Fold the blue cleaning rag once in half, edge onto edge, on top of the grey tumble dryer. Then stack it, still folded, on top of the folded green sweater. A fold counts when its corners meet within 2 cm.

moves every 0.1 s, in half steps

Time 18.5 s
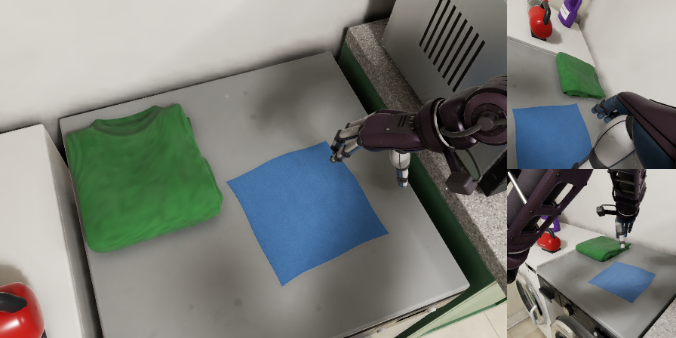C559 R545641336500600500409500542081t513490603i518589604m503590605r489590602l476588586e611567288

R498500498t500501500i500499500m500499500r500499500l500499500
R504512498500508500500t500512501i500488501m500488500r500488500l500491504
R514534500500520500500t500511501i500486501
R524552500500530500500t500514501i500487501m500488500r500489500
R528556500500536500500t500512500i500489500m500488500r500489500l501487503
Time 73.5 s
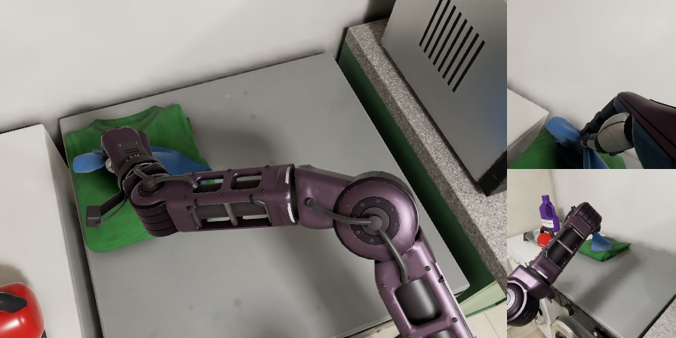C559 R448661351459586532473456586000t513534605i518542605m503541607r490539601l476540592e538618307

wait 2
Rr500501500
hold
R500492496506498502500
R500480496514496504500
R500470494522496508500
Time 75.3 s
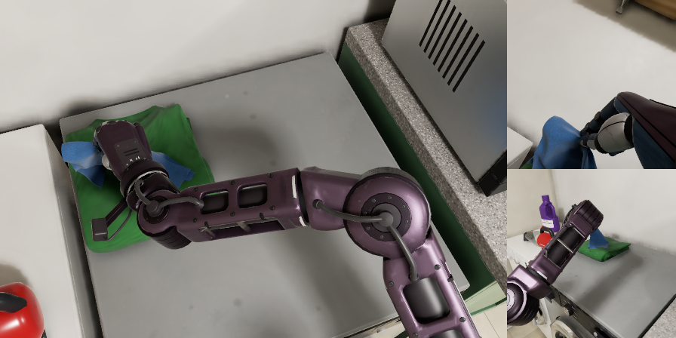C559 R447652351451572549474434571000t513535605i518542605m503541607r490540601l476540592e540616308

R538468500492480484500
R556454502488474480500
R558454502488470478500r500501500
R556454502488470476500
R556456502488470476500
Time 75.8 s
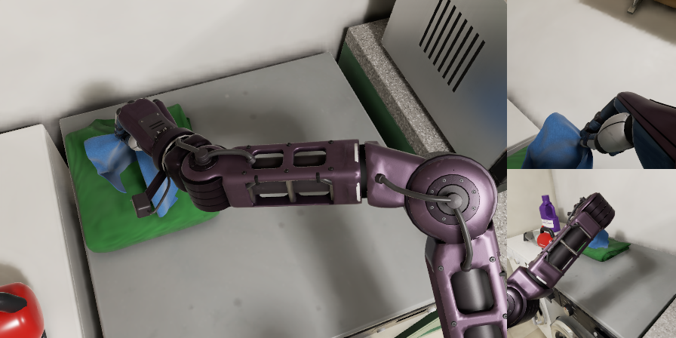C559 R458644351455583533451446568000t512535605i518542605m503541607r490541601l476540592e556609309

R558456502488470476500m500494497
R560460504488470476500
R560462506488470478500r500501500
R562468505488470476500m501494497
R564476505488470476500
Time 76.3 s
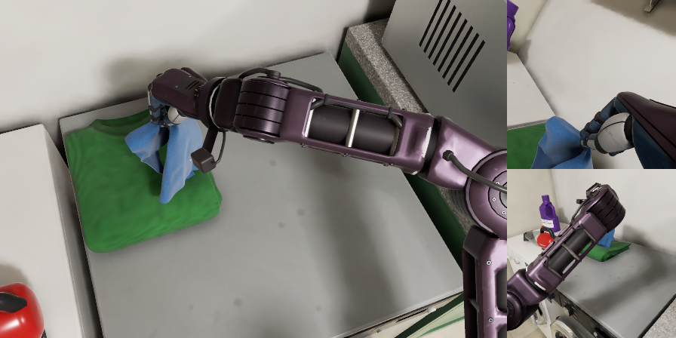C559 R473635352465593514427463558000t512535605i518542605m502541606r490542601l476540592e569607310

R566480507488468476500
R566482507488468476500
R566482507488468476500r500501500
R562482507490470476500
R554484506490474480500
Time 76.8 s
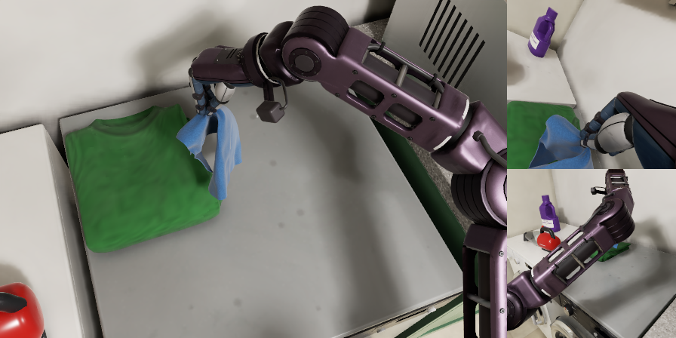C559 R489631354481598498410483540000t512535605i518542605m503541606r490542601l476540592e572612313

R536490502494484486500
hold
Rt502514495
R500500498500500498500
hold
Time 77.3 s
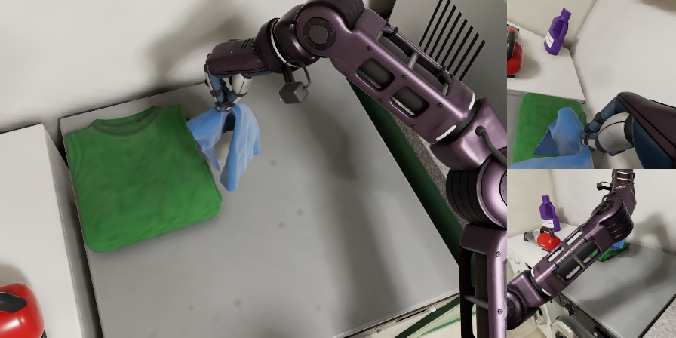C559 R494630354487599494406490534000t512536605i518540605m503541607r490543601l476540592e571612313

hold
hold
hold
hold
hold
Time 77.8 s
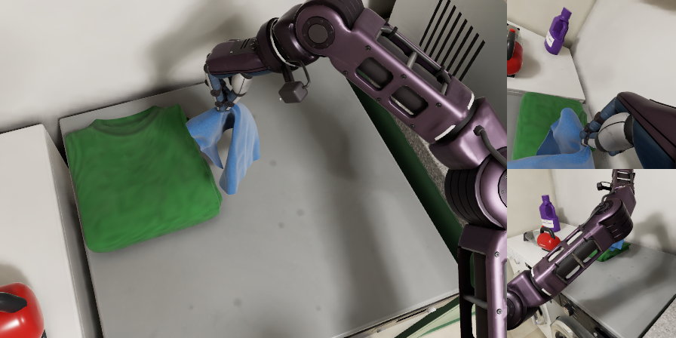C559 R494630354488599494406490534000t512537605i518540605m503541607r490543601l476540592e571612313

hold
hold
hold
hold
hold
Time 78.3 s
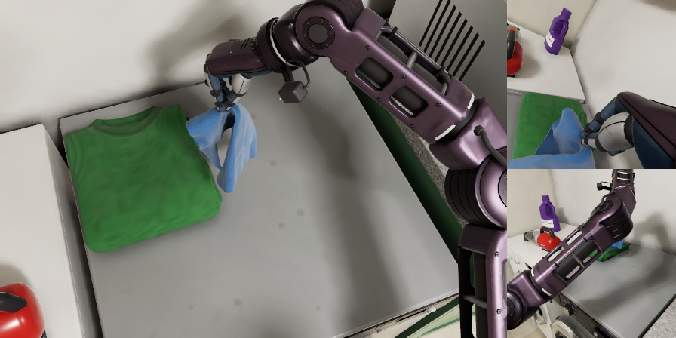C559 R494630354488599494406490534000t512537605i518540605m503541607r490543601l476540592e571612313

hold
hold
hold
hold
hold
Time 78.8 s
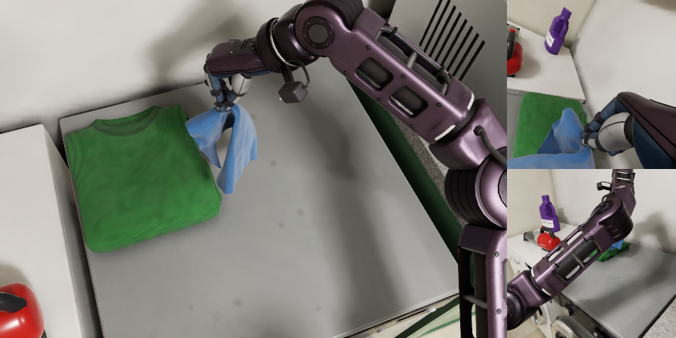C559 R494630354488599494406490534000t512537605i518540605m503541607r490543601l476540592e571612313

hold
hold
hold
hold
hold
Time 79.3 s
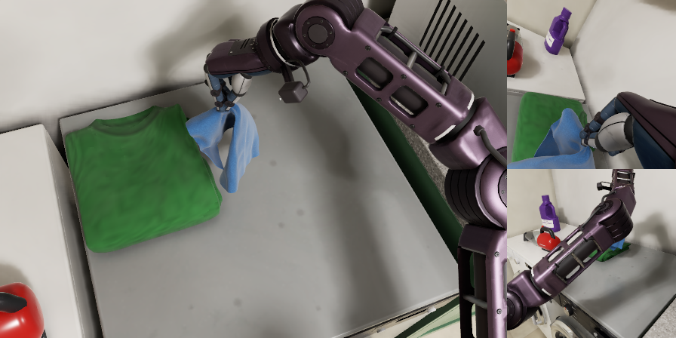C559 R494630354488599494406490534000t512537605i518540605m503541607r490543601l476540592e571612313

hold
hold
hold
hold
hold
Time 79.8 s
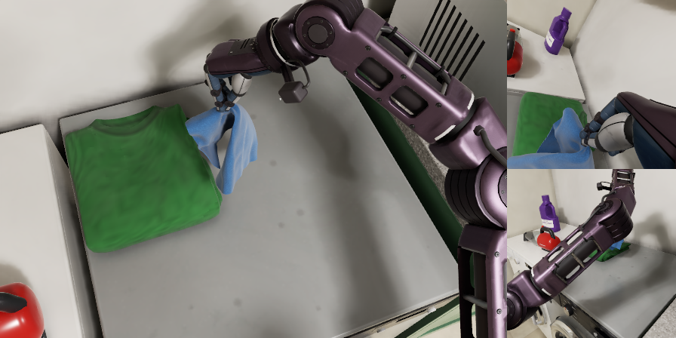C559 R494630354488599494406490534000t512537605i518540605m503541607r490543601l476540592e571612313

R494506486504516500500
R486512472506530502500
R482516462508540502500
R482518462508540502500
R480520462508540502500
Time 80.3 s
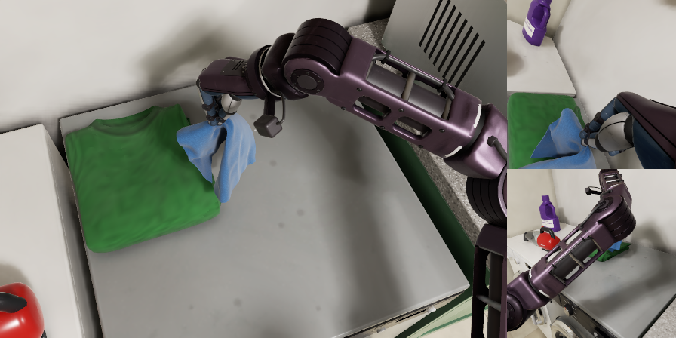C559 R491633349486599501416488553000t512537605i518540605m503541607r490543601l476540592e576609311

R480520462506540502500
R482518464506542502500
R484518468508542502500
R486516476508542504500e476470476
R490518482506542502500e472482486
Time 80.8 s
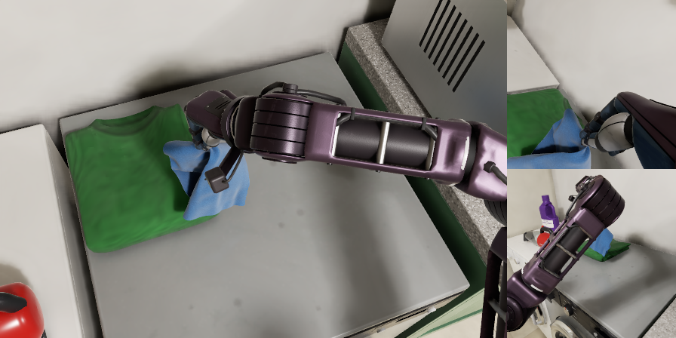C559 R486637342487598512439482577000t511536605i518540605m503541607r490543601l476540592e573600304

R494518494506542504500e474496496
R498516502506540506500e476500500
R504516512506540508500e478502498
R510514520506540508500
R514516528506542508500
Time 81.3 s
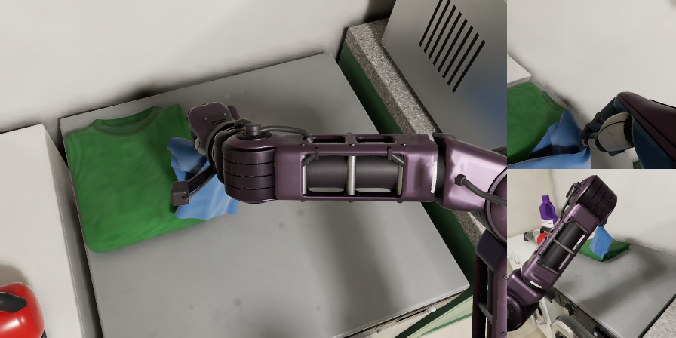C559 R487642344488597521468476592000t511536605i518540605m503541607r490543601l476540592e567599303

R514514534506542508500
R514514536504540508500
R516514536506540508500r500501500
R516514534506540508500
R516514534506542508500
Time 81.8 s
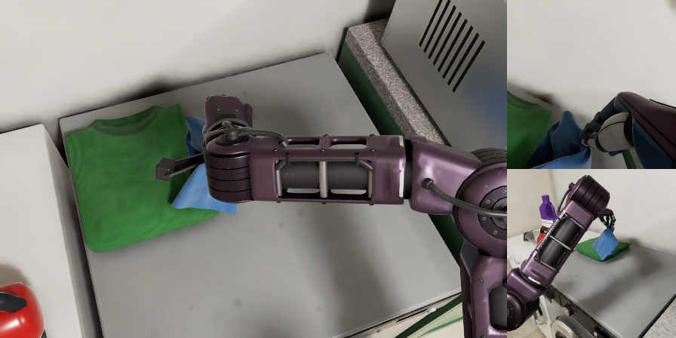C559 R490645353490595529502471596000t511536605i518540605m502541607r490543601l476540592e561599302

R514514534506540508500
R516516534506540508500
R514516534506540508500
R512518534506540508500
R506524536506536508500
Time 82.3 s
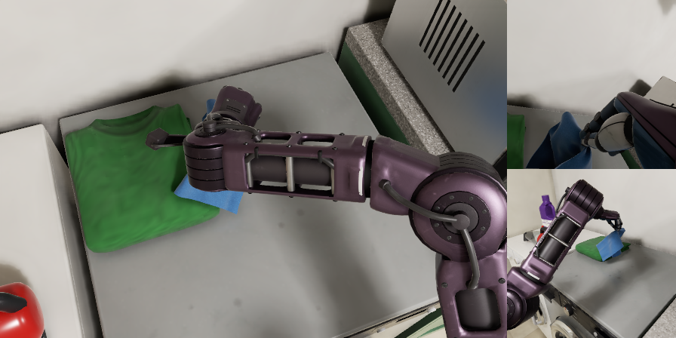C559 R494649362494593535535469588000t511536605i518540605m502541607r490544601l476540592e552602303

R502534540506528508500
R492548544506516506500
R486556544506504504500
R488542530506498502500r500501500
R496518512
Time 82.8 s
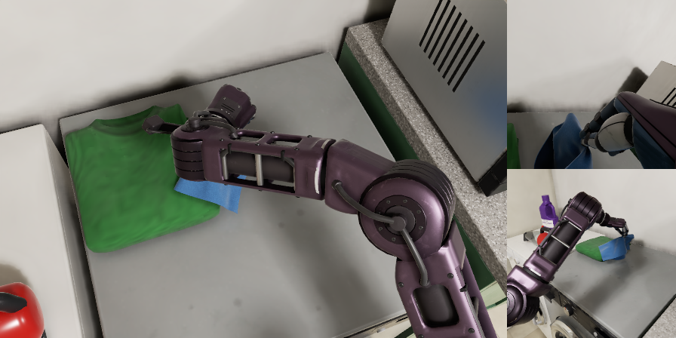C559 R492660372495592540547467582000t511536605i518540605m502541607r490544601l476540592e543611306

R500500498
hold
hold
hold
hold
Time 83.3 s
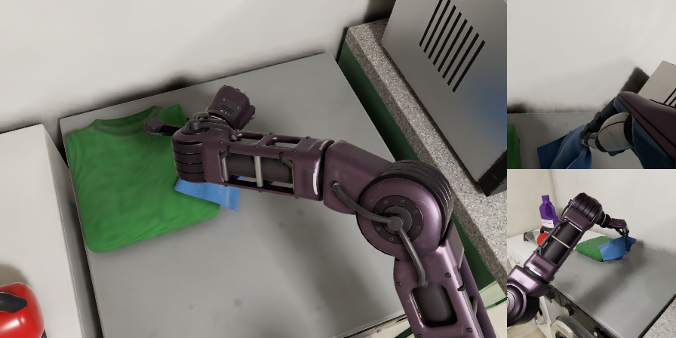C559 R492660372494591541546466582000t511536605i518540605m502541607r490545601l476540592e543611306

hold
hold
hold
hold
hold
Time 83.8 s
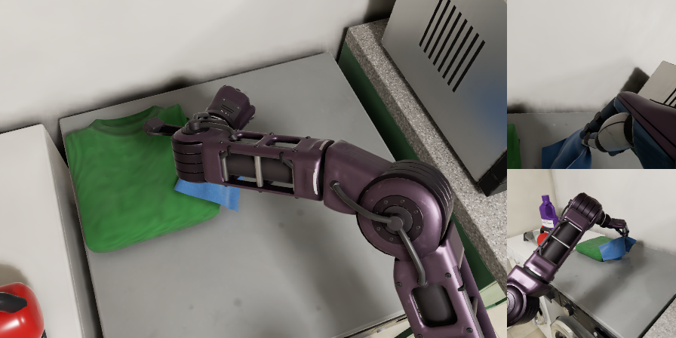C559 R492660372494591541546466582000t511536605i518540605m502541607r490545601l476540592e543611306

hold
hold
hold
hold
hold
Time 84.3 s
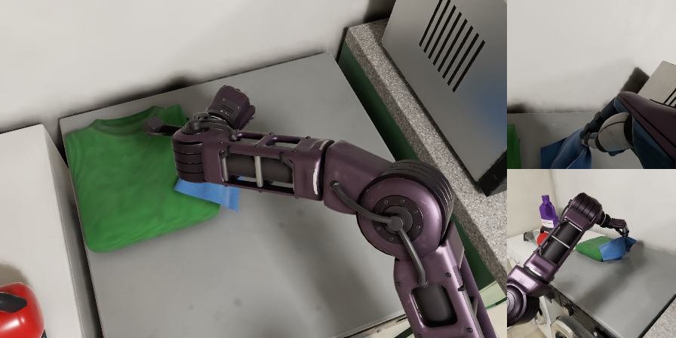C559 R492660372494591541546466582000t511536605i518540605m502541607r490545601l476540592e543611306

hold
R480520504502492500500
R460538506504484502500
R440544498506474502500e478534510
R432530483504466502500e488526510
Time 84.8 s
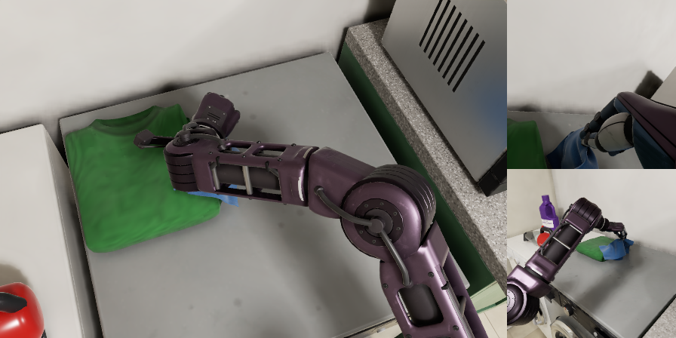C559 R484666373489590542537464586000t511536605i518540605m502541607r490545601l476540592e540614306

R428520473504462502500e494526512
R428514469504462502500e494524510
R428516469504462502500e494528512
R428516469504462502500e490526508
R428516469502462502500
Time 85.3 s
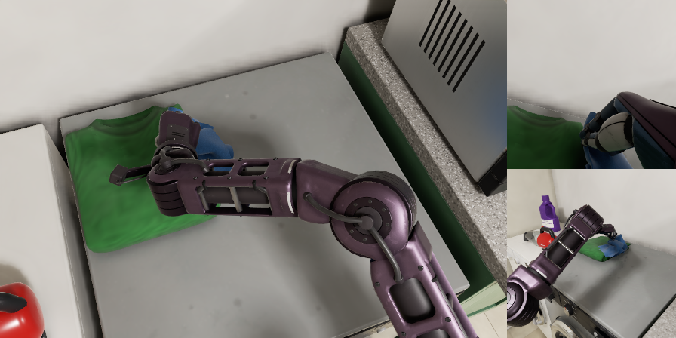C559 R466671366476589539509462592000t511536605i518540605m502541607r490545601l476540592e538620309

R428514471504462502500
R438510477510464502500
R448508480518464502500
R456508482522464502500
R458508484524464502500
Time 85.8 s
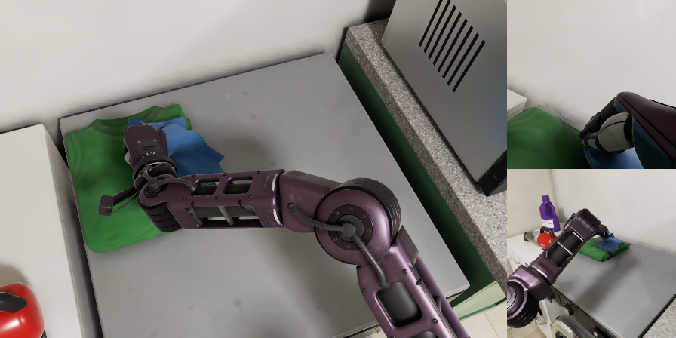C559 R452673362464584540482452586000t511536605i518540605m502541607r490545601l476540592e534624308

R458510484524466502500
R458510486524466502500
R458508486524466502500
R462508488522468502500e490524502
R474504490514478502500e492514500
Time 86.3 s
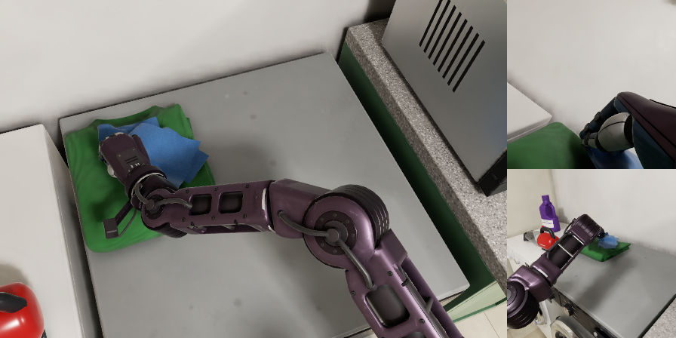C559 R442676359452576543462437568000t511536605i518540605m502541607r490545601l476540592e532629308

hold
hold
R502500498
hold
R502498498t503512496i499496498m501496497r500502501l500502500
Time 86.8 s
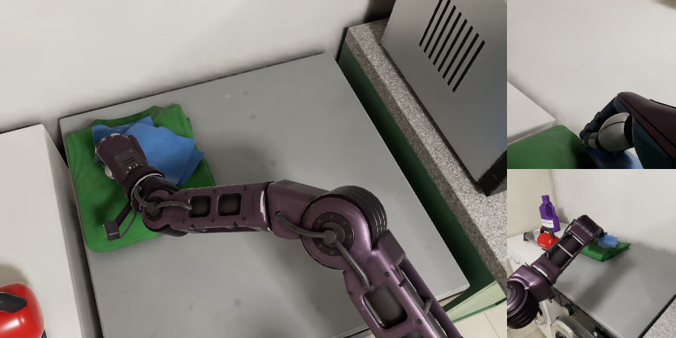C559 R441676359451575543461436566000t511536605i518540605m502541607r490545601l476540592e531630308

R500496498t502499499i500508502m501506499r499508501l498509501
R500494498t502486500i500517501m501514500r499514501l498518501
R500492498t502481500i501520501m501515500r500512500l500522500
R502492498t501482500i500516499m500516499r500510500l502515499
R502492496m500509499r500506500l502507499
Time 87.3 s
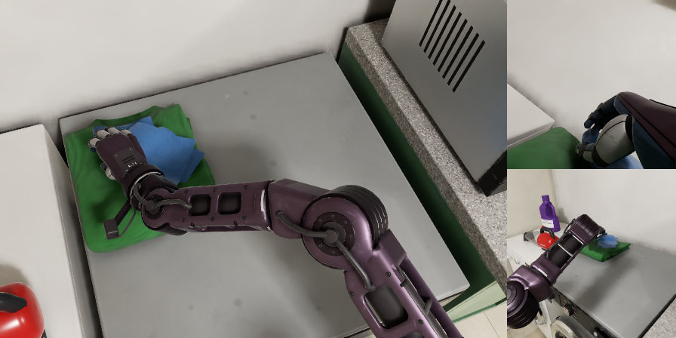C559 R441675359451575543461436566024t513522604i518559606m503559606r490560602l476562592e531629308

R504484494t499492500l501502499
R510464490t499493500
R520444490500498498500e536468510
R534430492498496494500t500499500l500501500e550458512
R548430504494492486500t500502500
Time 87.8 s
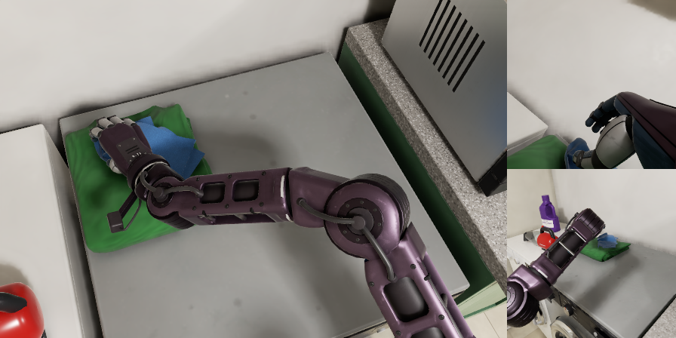C559 R445664358452577542458438566034t512515604i518561605m503561605r489562602l477563591e537623310

R558440516490488478500e564448505
R568448527488484472500e564456505
R570454529488482470500e560464504
R570454531488482470500e554474504
R568454531488484470500e546488508
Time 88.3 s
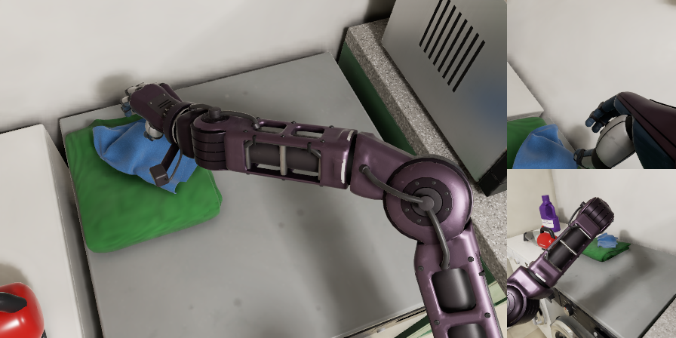C559 R461653364466590528438456565032t512517604i518561605m503561605r489562602l477564591e551614311

R562458527488484472500
R554464522488484476500
R540476514492488482500
R522486506
hold
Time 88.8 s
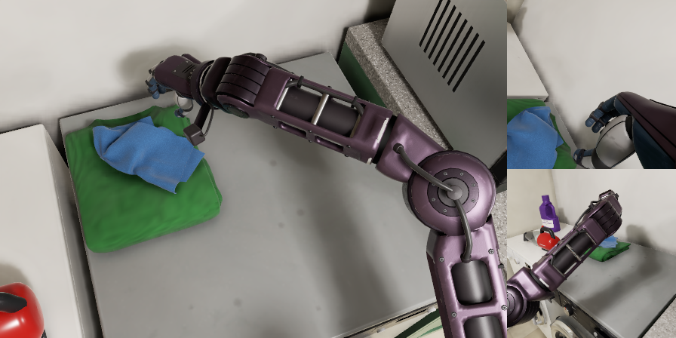C559 R471647368477595519427470561032t512517604i518561605m503561605r489562602l477564591e557615313

R500498496500500498500
hold
hold
R498510488494512500500
R496520480490526500500
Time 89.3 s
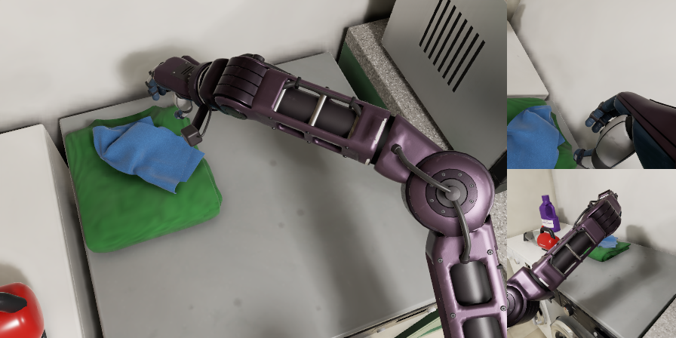C559 R471649367478596518430472565032t512517604i518561605m503561605r489562602l477564591e557615313

R494528472488536500500
R496528472488540500500
R496528474488540500500e476490486
R496528474486538500500e474502494
R494528474486538500500e474510498
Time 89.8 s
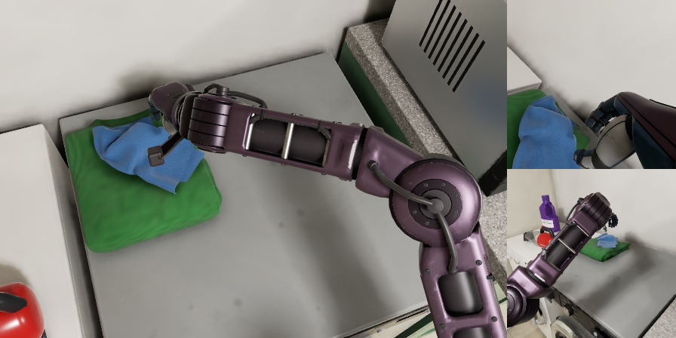C559 R470656362483598513454480586032t512517604i518561605m503561605r489562602l477564591e551611309

R494528474486538498500e472512496
R494528474488538498500e470514496
R494528474488538498500e470518496
R496528474488538500500e470518498
R496530474486536500500
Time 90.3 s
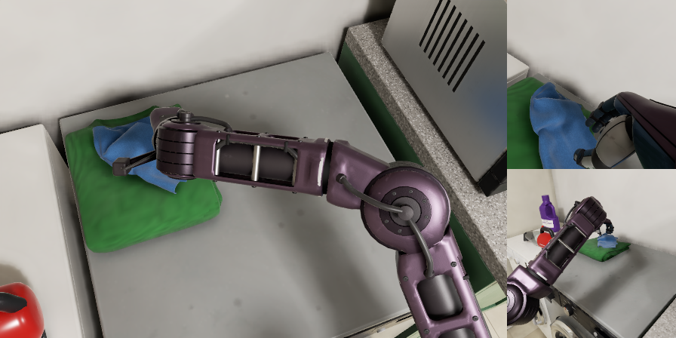C559 R469663356487599508483490598032t512517604i518561605m503561605r489562602l477564591e544614308

R496534472486534500500
R494542470488532500500
R496548472492526500500
R496552474494518498500
R498544482496510498500
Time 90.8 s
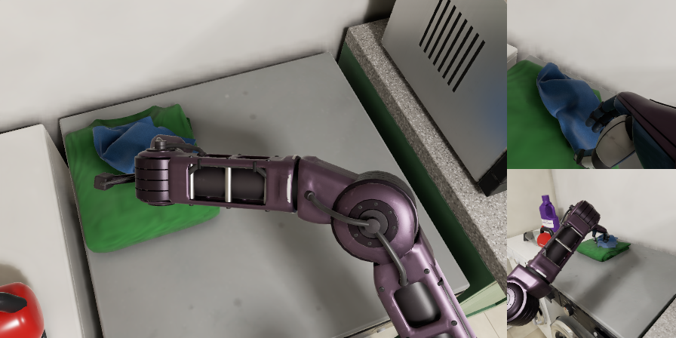C559 R467674350489599502504498600032t512517604i518561605m503561605r489562602l477564591e537617306

R500534490498504500500
R502520496
R502508498
hold
hold
Rt500505500i500495500m500496501r500495500l500494500
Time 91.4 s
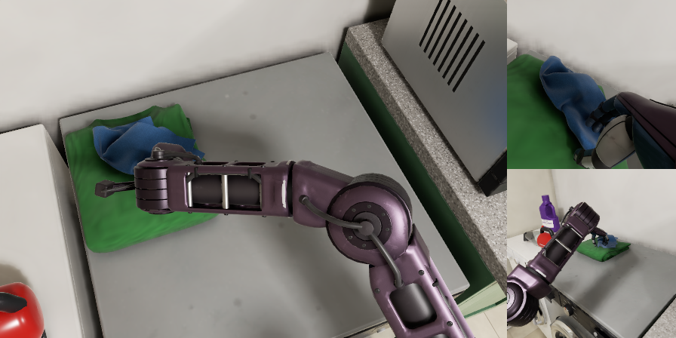C559 R467677349488599502505498600032t512517604i518561605m504561605r489562602l477564591e536618307

hold
Ri500494500r500495500l500494500
Rt500504500i500494500m500501500r500495500l500495500
Rt500504500i500494500r500495500l500495500
Ri500494500r500495500l501495500
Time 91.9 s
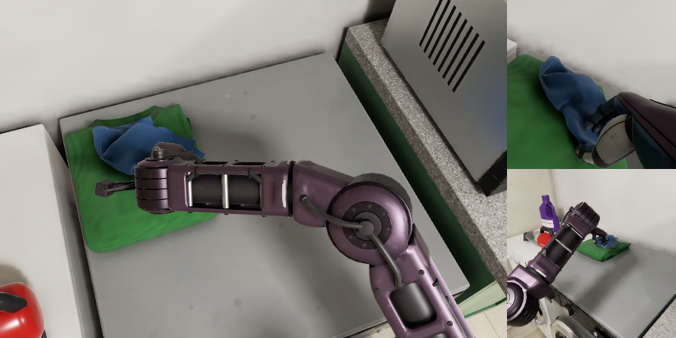C559 R467677350488599503505498600021t513523604i518553606m504560605r489555602l476555592e536618307

Rt500504500i500494500r500494500l501495500
Rt500504500i500494500l500495500
Rt500504500i500493500r500494499l500495500
Rt500504500i500493499r500499499l500495500
Rt500504500i500492498l500495500
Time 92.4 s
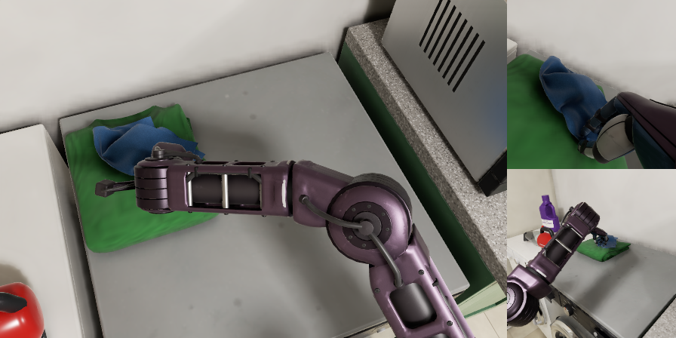C559 R467677350488599502505498600011t513529604i518546606m504560605r489551602l477548592e536618307

Rt500504500i500492498l500495500
Rt500504500l500495500
Rt500505500l500495500
Rt500507500i499498500
Rt500506498i499496498m500500501l501504500
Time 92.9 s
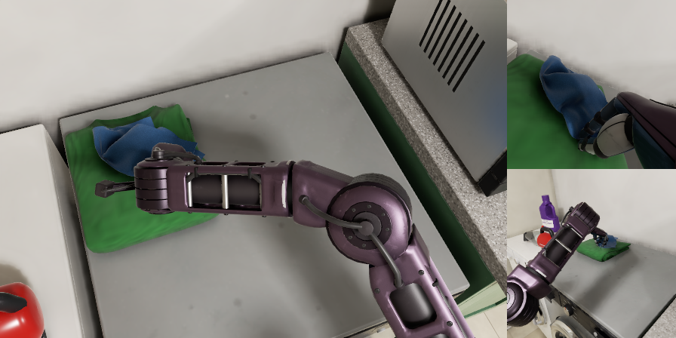C559 R467677349488599502505498600008t512530606i518542605m504560604r489552602l476540592e536618307

Rt501511496i499492497m500498500l501505500
Rt502514494i499489496m500496500r500499500l500504500
hold
hold
R500502496r500499500
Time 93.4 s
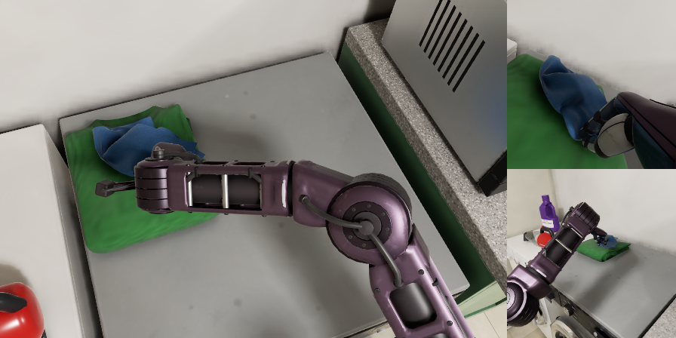C559 R467677350488599502505498600001t510536603i520540605m504558604r489551602l477545592e536618307

hold
hold
R500500498
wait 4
R496498490502500502500
R488492482506500508500
R478488470510500512500
R474488460512500516500r500499500e500490494
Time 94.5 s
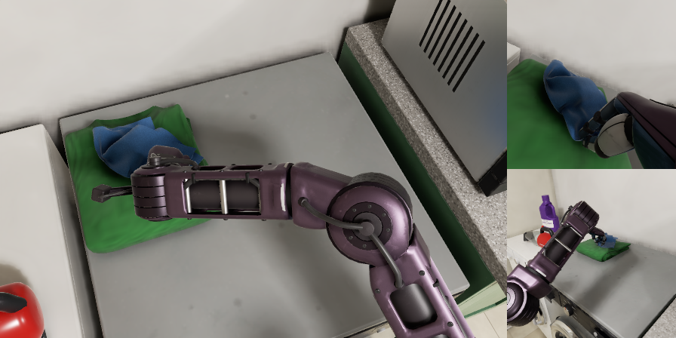C559 R465676347484599505506496600000t510536603i520540605m504557604r489550602l477545592e536617306

R472490454512500516500e498496496
R470494456512500514500e494508500
R466500460510500512500e486520502
R460504466508500510500e480536506
R460506472506500508500e478544508
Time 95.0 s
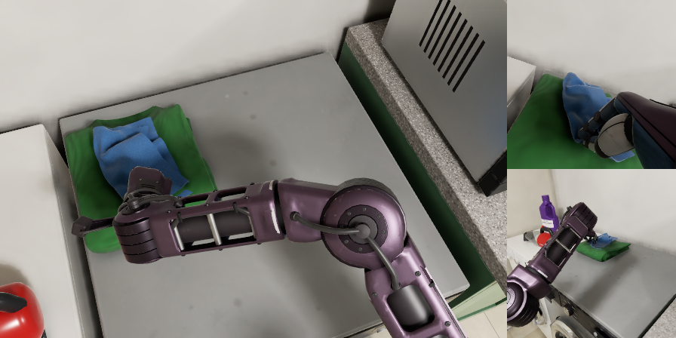C559 R457675338474596514506487599000t510536603i520540605m504557604r489549602l477545592e533620305

R462504476506500508500e478546506
R472502482e484536504
R486502488502500504500e492522504
hold
hold
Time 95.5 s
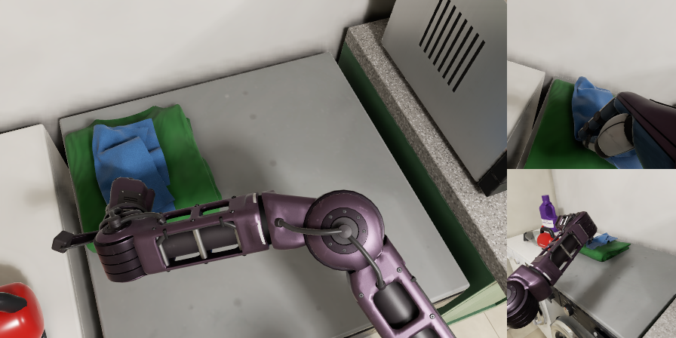C559 R451676335471594517507485599000t509537603i520540605m504557604r489549602l477545592e530627306

hold
R500496498t504509497
R500494498t504502499i498498499m500501500r500503500l500504501
R500490498t503490501i499510501m500503500r500508501l499510501
Rt503482502i499519501m500505501r500510500l500516500
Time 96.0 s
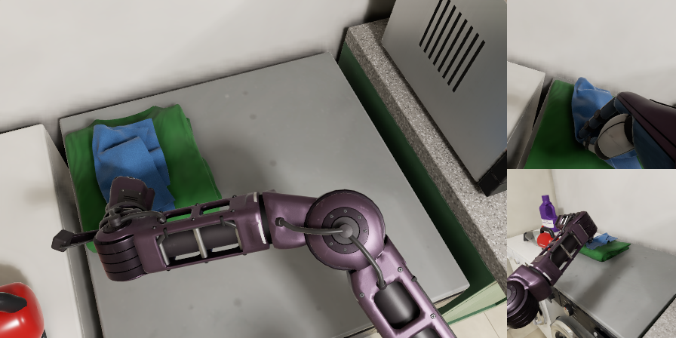C559 R451675335470594516507485599005t510533603i519544605m504558604r489554602l476551593e530626306

R502490496t504480502i499519501r500510500l500512500
R502488496i499515499r500506500
R504466498502494498500t500494500i499506499l501505499
R508446500502484494500t500499500e518466498
R518436508504474490500e536452500
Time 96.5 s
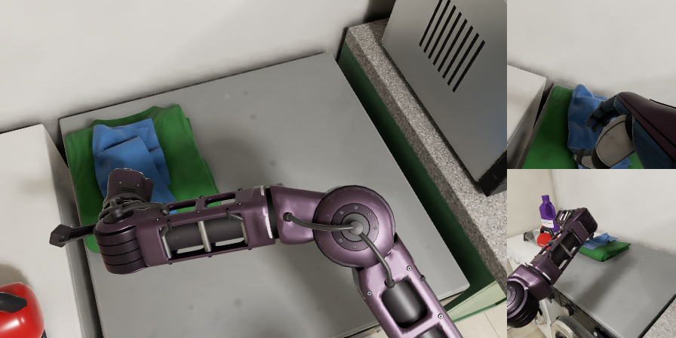C559 R452668335472595515501484599032t513517605i518561605m504561605r489562602l477563592e532623306

R530440518504468488500e550458510
R540450530504464486500e562474521
R544458536504460486500
R546464538504460486500
R546464538504460486500
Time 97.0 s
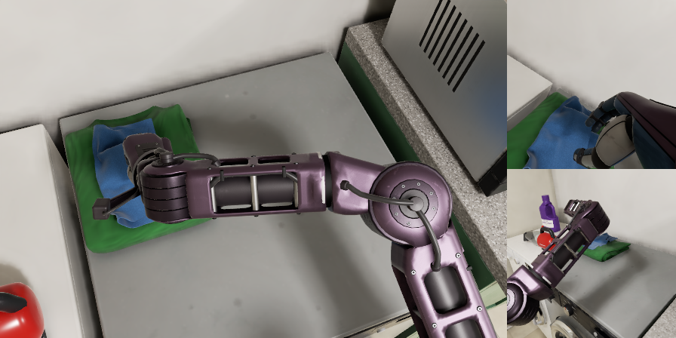C559 R461658343478597511469483593031t513517605i518561605m504561605r489562602l477563591e545617310

R546464536504462484500
R546462538504460484500
R546464538504460484500
R546464538504460486500
R546466536504462486500
